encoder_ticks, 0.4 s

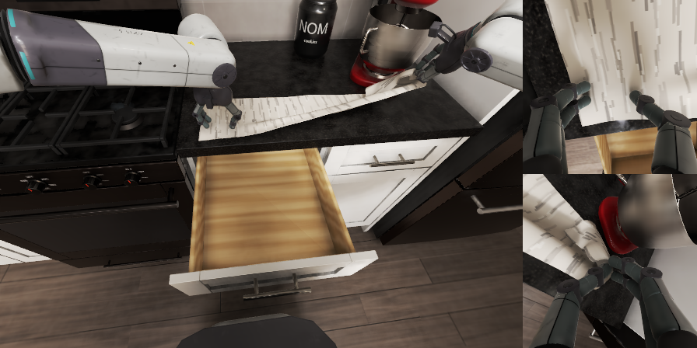R joints 137 77 -123 108 68 -58 78, 695 -515 1056, 66 -13 -74, 53 -62 58, 0, tips 0 -6 146, 12 6 147, -12 8 146. L joints 123 16 -117 88 102 -67 143, 680 41 932, 18 0 -98, -25 -97 -4, 55, tips 0 37 145, 12 -35 147, -12 -35 147. Torso joints 194. Camera 181 -12 1353, 59 -9 -81, -12 -99 2
3603,2923,650,3272,2819,1382,2939,0,0,-6,146,12,6,147,-12,8,146,3442,2230,719,3052,3212,1290,3672,55,0,37,145,12,-35,147,-12,-35,147,194

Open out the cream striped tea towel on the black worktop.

3562,2933,675,3249,2908,1314,3009,0,0,25,125,12,-19,132,-12,-15,134,3440,2228,716,3051,3210,1289,3672,57,0,39,146,12,-35,147,-12,-35,147,194
